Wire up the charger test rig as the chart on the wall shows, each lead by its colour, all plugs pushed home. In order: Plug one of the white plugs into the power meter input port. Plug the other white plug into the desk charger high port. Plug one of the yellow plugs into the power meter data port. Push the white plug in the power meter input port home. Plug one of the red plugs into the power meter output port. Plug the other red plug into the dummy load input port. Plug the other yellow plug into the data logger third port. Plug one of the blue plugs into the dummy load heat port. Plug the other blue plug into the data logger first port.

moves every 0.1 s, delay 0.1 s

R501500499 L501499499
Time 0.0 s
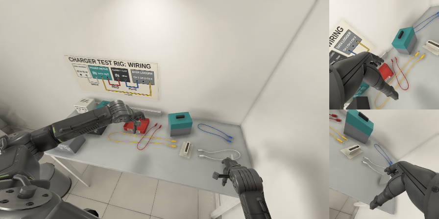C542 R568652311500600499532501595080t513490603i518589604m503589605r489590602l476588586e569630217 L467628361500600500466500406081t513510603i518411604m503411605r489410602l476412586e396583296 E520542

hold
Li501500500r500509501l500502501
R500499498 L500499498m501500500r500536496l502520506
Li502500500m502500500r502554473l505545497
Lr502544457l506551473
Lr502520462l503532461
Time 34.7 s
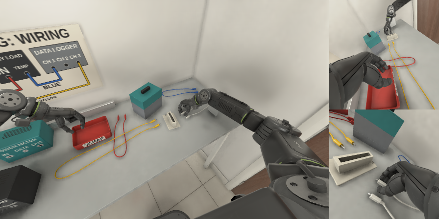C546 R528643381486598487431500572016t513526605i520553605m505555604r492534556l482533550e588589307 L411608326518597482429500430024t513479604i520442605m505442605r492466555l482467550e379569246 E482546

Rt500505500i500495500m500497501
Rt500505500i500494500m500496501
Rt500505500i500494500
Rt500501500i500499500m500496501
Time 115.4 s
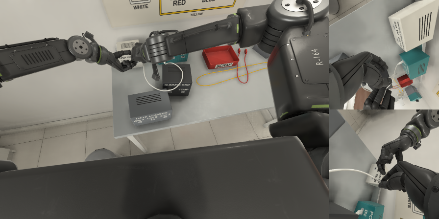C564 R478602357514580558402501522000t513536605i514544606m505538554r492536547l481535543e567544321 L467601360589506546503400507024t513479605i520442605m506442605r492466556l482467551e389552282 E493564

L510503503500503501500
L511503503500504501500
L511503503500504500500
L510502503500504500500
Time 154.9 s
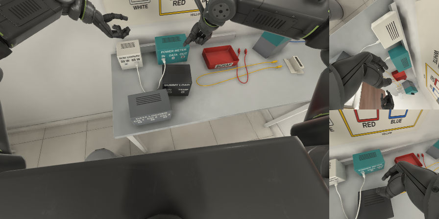C564 R523586362443582496550539578013t513521604i513558605m506536562r492534556l482533550e600544305 L462578379592509538504401514024t512479605i520442605m505443606r492467556l482468550e400546293 E493564

R509496495496505501500e502491497
hold
R502499498499501500500
hold
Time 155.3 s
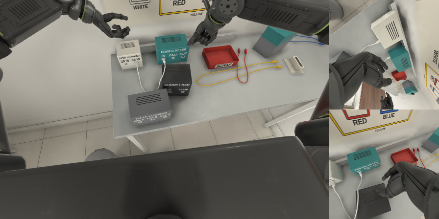C564 R526584360441581496554543572013t513521604i513558605m506536562r492534556l482533550e602540303 L462578380592509538504401514024t512479605i520442605m505443606r492467556l482468550e400546293 E493564

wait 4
R499499499 L500499498
hold
hold
L500499498
hold
hold
hold
B501496498
B502489494
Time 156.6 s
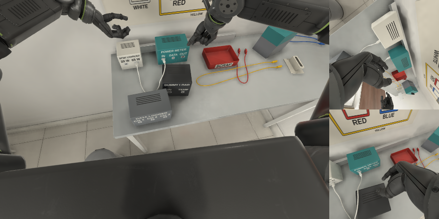C565 R526584360441581496554543572013t513521604i513558605m506536562r492534556l482533550e602540303 L462578379592509538504401514024t512479605i520442605m505443606r492467556l482468550e400546293 E493564

B504481490
B506473486
B507465482
B508458478
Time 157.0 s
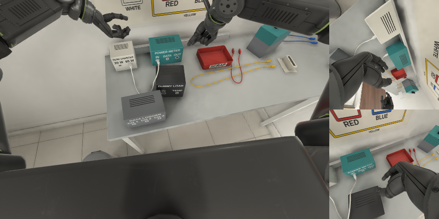C564 R526584361442581496554543572013t513521604i513558605m506536562r492534556l482533550e606540303 L462578379592509538504401514024t512479605i520442605m505443606r492467556l482468550e404546295 E493564

B510452474
R501499498 B511446471
B511441469
B512437467
